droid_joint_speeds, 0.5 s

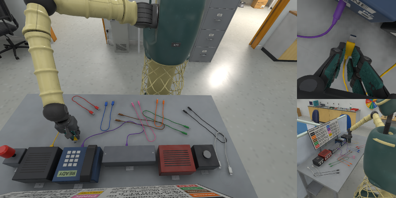R joints 123 60 20 93 -72 -50 5, 686 -592 868, 0 0 -100, 20 -98 0, 15. Torso joints 732. Base. Camera 1024 -234 1593, -64 7 -77, 3 100 6

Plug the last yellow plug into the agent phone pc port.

[-0.12, -0.12, 0.07, -0.14, 0.14, 0.03, 0.28, 1.00, 0.000, 0.000, 0.000, 0.000]
